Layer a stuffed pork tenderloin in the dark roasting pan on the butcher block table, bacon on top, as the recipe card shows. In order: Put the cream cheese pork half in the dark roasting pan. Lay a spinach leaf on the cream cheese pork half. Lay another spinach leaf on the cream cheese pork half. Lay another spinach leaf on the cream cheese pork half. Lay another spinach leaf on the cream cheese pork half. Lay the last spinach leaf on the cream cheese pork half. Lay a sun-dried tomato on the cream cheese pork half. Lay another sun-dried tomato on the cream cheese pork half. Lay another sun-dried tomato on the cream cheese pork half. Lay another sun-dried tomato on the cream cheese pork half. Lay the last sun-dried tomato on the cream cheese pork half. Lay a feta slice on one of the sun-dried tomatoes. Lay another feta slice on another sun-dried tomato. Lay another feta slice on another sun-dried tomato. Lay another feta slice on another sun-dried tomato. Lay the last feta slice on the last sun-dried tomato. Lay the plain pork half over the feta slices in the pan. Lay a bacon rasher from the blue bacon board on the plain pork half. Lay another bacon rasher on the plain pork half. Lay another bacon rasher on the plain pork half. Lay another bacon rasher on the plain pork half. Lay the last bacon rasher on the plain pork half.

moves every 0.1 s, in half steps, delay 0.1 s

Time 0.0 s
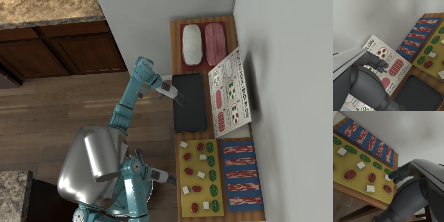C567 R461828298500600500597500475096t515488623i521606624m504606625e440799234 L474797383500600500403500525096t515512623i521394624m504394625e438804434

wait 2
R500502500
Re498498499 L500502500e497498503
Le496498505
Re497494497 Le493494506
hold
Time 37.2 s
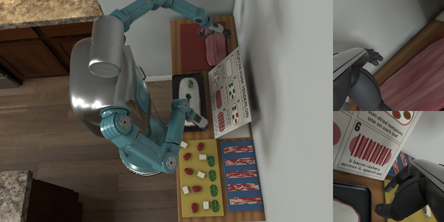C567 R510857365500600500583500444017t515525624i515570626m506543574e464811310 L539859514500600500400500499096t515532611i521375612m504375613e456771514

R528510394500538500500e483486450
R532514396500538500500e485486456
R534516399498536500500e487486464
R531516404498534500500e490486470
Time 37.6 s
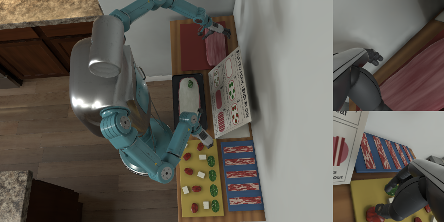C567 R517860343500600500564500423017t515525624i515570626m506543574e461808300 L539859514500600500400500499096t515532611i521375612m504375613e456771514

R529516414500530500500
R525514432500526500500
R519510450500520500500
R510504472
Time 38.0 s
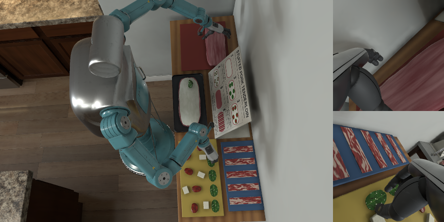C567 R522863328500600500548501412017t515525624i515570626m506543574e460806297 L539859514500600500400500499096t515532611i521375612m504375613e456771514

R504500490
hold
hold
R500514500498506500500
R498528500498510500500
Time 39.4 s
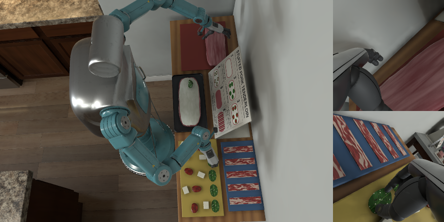C567 R522871327500600500541499409017t514524624i515570626m506543574e459809301 L539859514500600500400500499096t515532611i521375612m504375613e456771514

Rt501504500i500494500
R500506498500500500500i500496500
R500506498t501504500i500496500
Rt501505500i500495500
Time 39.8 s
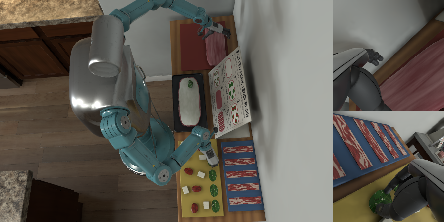C567 R522871327500600500541500409014t514525624i515565625m506543574e459809300 L539859514500600500400500499096t515532611i521375612m504375613e456771514

hold
Rt501500500i500495500
Ri501494500
Ri501494500
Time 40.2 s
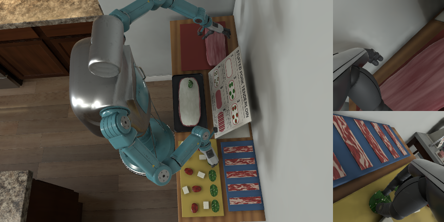C567 R522871327500600500541500409011t514526625i516560626m506543574e459809300 L539859514500600500400500499096t515532611i521375612m504375613e456771514

Ri501494500
Ri501493500
Ri501492499
Ri501492498
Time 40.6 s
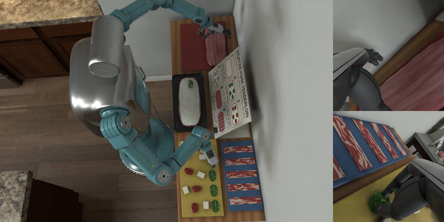C567 R522871326501600500541499409009t514525625i516555626m506543574e459809300 L539859514500600500400500499096t515532611i521375612m504375613e456771514

R498500500t501505499
R498492500t501509499i501494498m500500498
R500478498t502513497i502490496m500500497
R500466500t501512498i502491496m500500497
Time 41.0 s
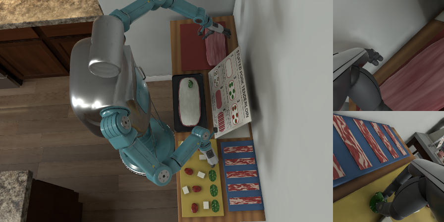C567 R522870327500600500541500409000t515531624i517547624m506543573e459809300 L539859514500600500400500499096t515532611i521375612m504375613e456771514

R498464500i502491496m500500497e508486486
R500468502m500500497
R500480500m500500497
R500492500m500500497
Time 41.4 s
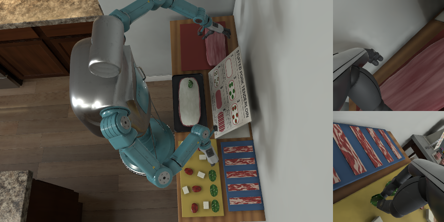C567 R522864327500600500541500409000t515533624i520547624m506543570e460807298 L539859514500600500400500499096t515532611i521375612m504375613e456771514

Ri499490496m500500497
Rm500500497
Rm500500497
Rt502512497i502490496m500501498
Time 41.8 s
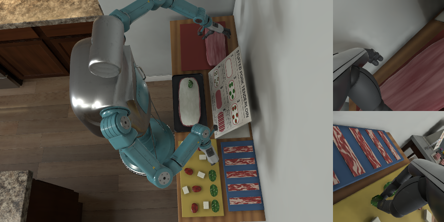C567 R522863327500600500541500409000t514532624i517546624m506544565e460807298 L539859514500600500400500499096t515532611i521375612m504375613e456771514

Rm500501498
hold
Rm500501499
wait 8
R492496522500492500500
R479490546500484500500
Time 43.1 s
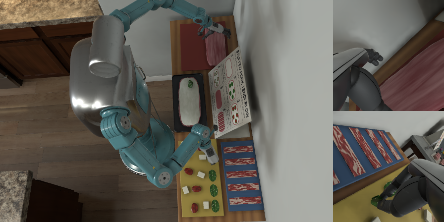C567 R522863327500600500542500409000t514532624i518547624m506545563e460807298 L539859514500600500400500499096t515532611i521375612m504375613e456771514

R469486568500476500500
R465482579500470500500
R463482591500466500500
R462484599500464500500e513512534
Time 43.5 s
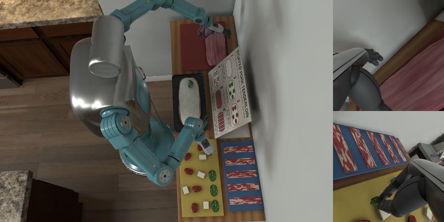C567 R515859342500600500558500419000t514532624i518547624m506545563e461810302 L539859514500600500400500499096t515532611i521375612m504375613e456771514

R462486603500464500500e517512542
R462488605500464500500e517514550
R464492607500464502500e515514556
R466496607500464502500e515514560
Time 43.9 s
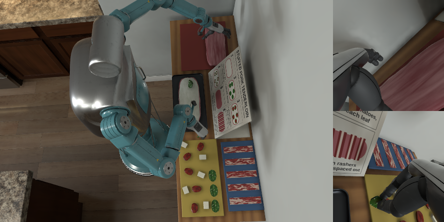C567 R507857364501600499578499437000t514532624i518546624m506545563e464812313 L539859514500600500400500499096t515532611i521375612m504375613e456771514

R468500608500464500500e515512564
R470500608502464500500e513510564
R470500608502462500500e511506566
R470502608500462500500e511502568
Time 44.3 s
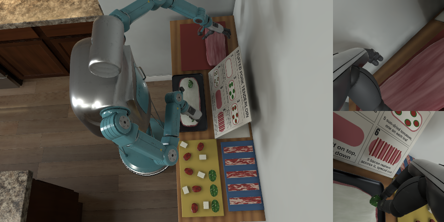C567 R501856384500600499590499457000t514532624i518546624m506545563e467814323 L539859514500600500400500499096t515532611i521375612m504375613e456771514

R470502608500464500500e509500570
R470500606502464502500e507498570
R470502606502464502500e505496568
R470506604502464500500e501492568
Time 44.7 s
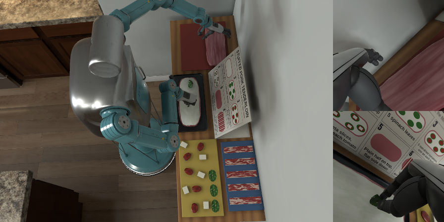C567 R494857410500600499599500486000t514532624i518546624m506545563e469814342 L539859514500600500400500499096t515532611i521375612m504375613e456771514

R477518588502472500500e495494560
R481532568500480500500
R489538538
R496536516502496500500
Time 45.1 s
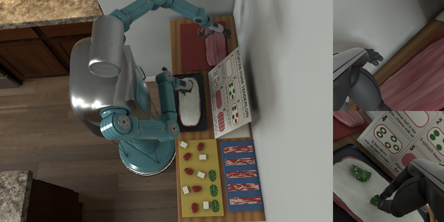C567 R490860426500600499600500504000t514532624i518546624m506545563e468813352 L539859514500600500400500499096t515532611i521375612m504375613e456771514

R500524502
hold
hold
hold
